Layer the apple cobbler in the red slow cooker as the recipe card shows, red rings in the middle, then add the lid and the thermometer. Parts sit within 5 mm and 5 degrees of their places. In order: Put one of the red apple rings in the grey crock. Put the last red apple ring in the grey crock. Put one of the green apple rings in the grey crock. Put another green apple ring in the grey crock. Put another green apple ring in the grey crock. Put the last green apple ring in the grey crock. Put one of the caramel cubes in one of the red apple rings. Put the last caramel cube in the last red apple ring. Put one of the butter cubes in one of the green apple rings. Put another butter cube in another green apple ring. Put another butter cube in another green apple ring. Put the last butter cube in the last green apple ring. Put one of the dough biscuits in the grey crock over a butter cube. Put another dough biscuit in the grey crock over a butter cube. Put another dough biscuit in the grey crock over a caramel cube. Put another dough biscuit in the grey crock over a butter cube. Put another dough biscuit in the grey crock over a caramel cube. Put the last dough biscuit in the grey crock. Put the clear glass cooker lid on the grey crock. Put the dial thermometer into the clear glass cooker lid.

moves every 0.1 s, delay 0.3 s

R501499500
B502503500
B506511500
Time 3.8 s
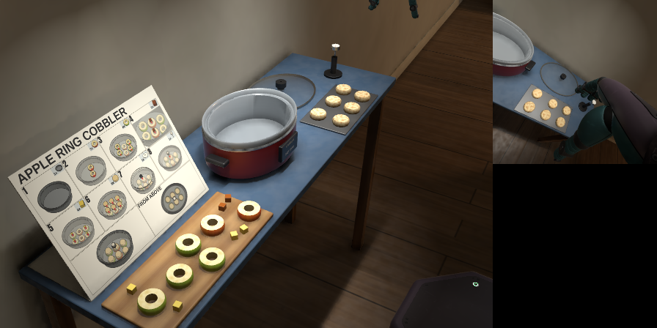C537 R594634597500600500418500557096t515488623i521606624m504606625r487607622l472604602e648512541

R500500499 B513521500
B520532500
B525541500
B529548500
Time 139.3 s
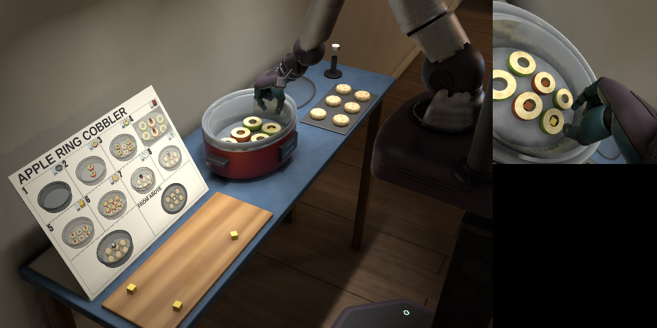C537 R513689571509598516413500550014t515526625i515568625m507543574r490540566l479539559e558557526

R488480438502485499500
R486487435501485499500
R484489435501485499500
R484493435501485500500
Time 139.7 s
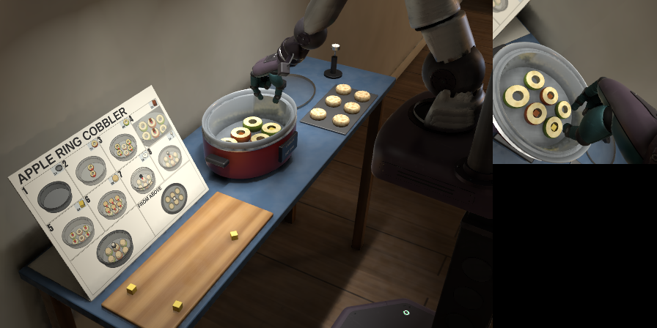C537 R510677557507598518407500538014t515526625i515568625m507543574r490540566l479539559e565548514

R484496435502486500500
R486500435502486500500
R487502436502486500500
R488503436501485500500
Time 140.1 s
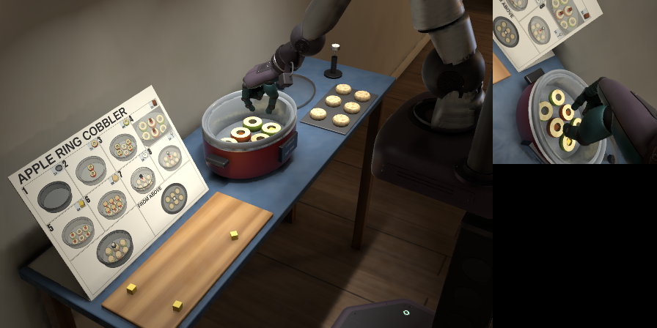C537 R505675537505598521403500523014t515526625i515568625m507543574r490540566l479539559e565546502

R490505437501485500500
R489507437501486500500
R487509437502486500500
R486513436502486500500
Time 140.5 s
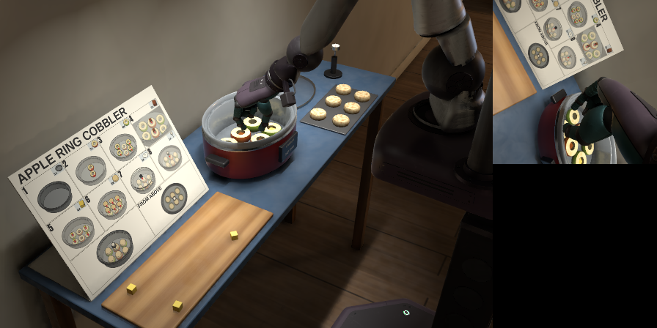C537 R500676517502597523400500507014t515526625i515568625m507543574r490540566l479539559e564546492

R486516436501486500500
R488524439501486500500
R488531444500487500500
R490540453500489501500
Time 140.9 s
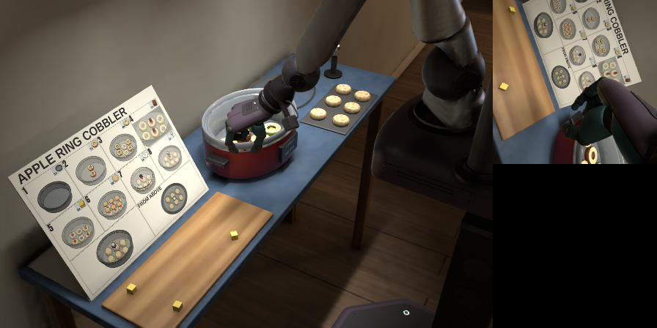C537 R495680497498597525400500492014t515526625i515568625m507543574r490540566l479539559e559549481

R493547462500491501500
R496551472500493500500
R498552479500495500500
R499547487
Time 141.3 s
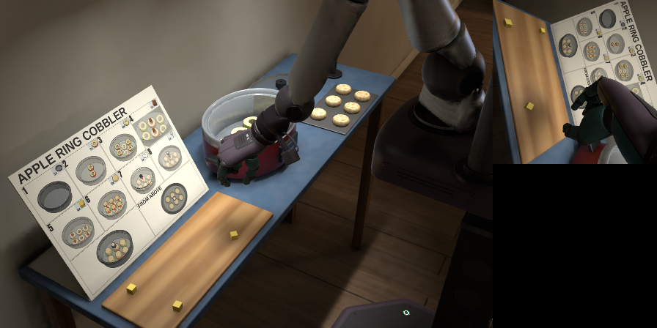C537 R491691482495597526402500480014t515526625i515568625m507543574r490540566l479539559e549557473

R499540492499498501500
R500528496
hold
hold
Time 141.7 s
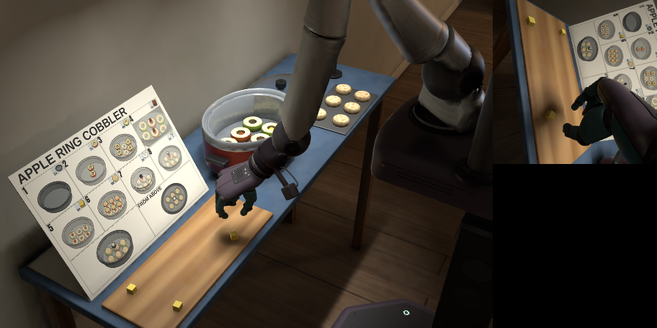C537 R490706476494596526403501475014t515526625i515568625m507543574r490540566l479539559e537569468

hold
R501500500500500500500
hold
hold
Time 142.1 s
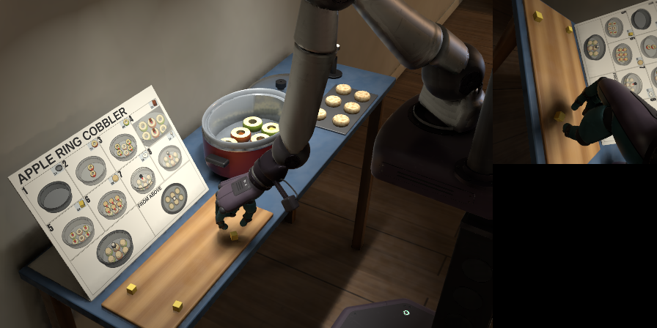C537 R490710475493597525403500475014t515526625i515568625m507543574r490540566l479539559e534573468

R501501500
R501503500
R500506499500499500500
R500509499
R500512499
R501513499500499500500
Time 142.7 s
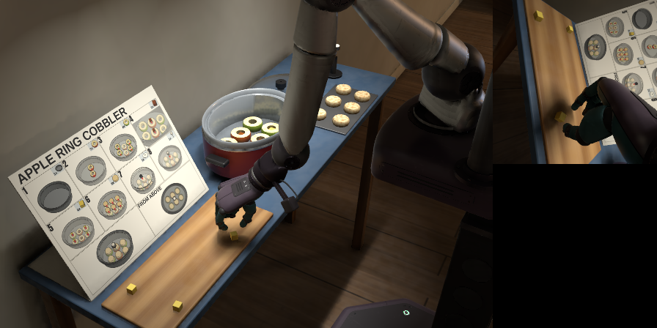C537 R490711475493597525403500474014t515526625i515568625m507543574r490540566l479539559e533574468

R501512499
R500509500
R500506500
hold
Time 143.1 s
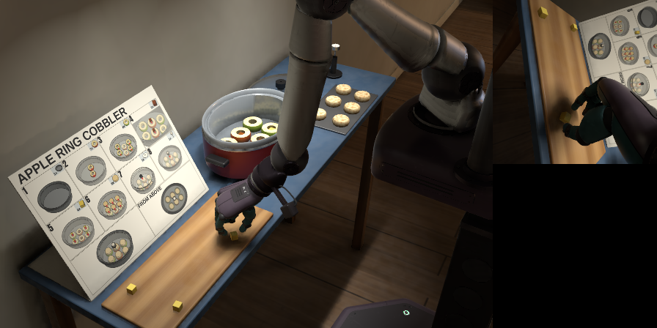C537 R490715475494597525404500473014t515526625i515568625m507543574r490540566l479539559e531577468

hold
hold
Rt500503500i500498500
Rt499506500i500495500
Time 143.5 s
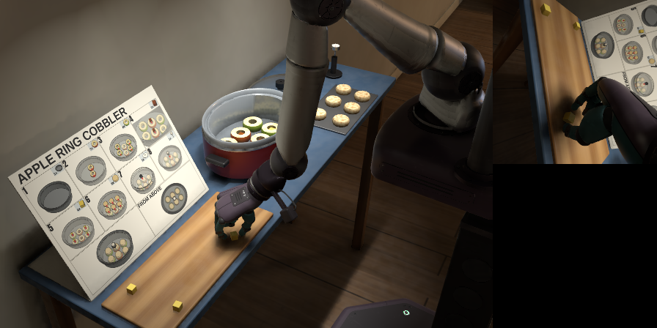C537 R489717475493597525404500473014t515526625i515568625m507543574r490540566l479539559e530579468

Ri500495500
Rt499505500i500495500
Rt500505500i500495500
Rt501505500i501495500
Rt500502499i500498499
